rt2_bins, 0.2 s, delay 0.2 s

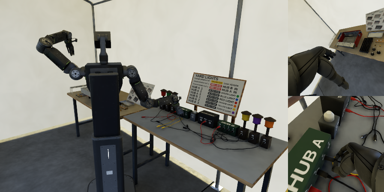R 229 -701 858, 54 -21 -82, -81 -40 -43, 0, tips 13 33 90, 16 48 91, 6 38 53, -9 36 47, -18 35 43. L 478 307 1435, 0 0 -100, -100 0 0, 81, tips 13 10 103, 18 -89 104, 3 -90 105, -11 -90 102, -24 -88 86. Base. Camera -1462 -55 1570, 95 -16 -28, -16 -99 0

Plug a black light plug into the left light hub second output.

0 129 127 129 128 128 128 255 128 128 128 128 128 128 128 128 128 128 128 128 128 128 128 128 129 128 128 128 128 0 128 128 128 128 128 128 128 128 128 128 128 128 128 128 128 128 128 128
